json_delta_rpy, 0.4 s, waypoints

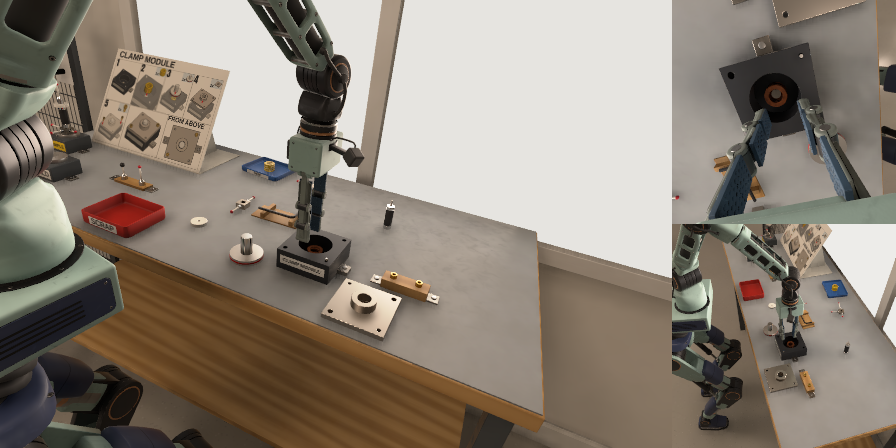R 431 -184 85, -1 1 -100, -99 -16 1, 37. Base. Camera -116 -554 468, 76 43 -49, 54 -83 11

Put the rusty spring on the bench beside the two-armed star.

{"arm": {"position": {"x": 7.7, "y": -11.7, "z": -8.0}, "rotation": {"roll": -0.5, "pitch": -0.4, "yaw": 0.1}}, "base": {"forward": 0.3, "left": -0.4, "turn_left": 0.0}}
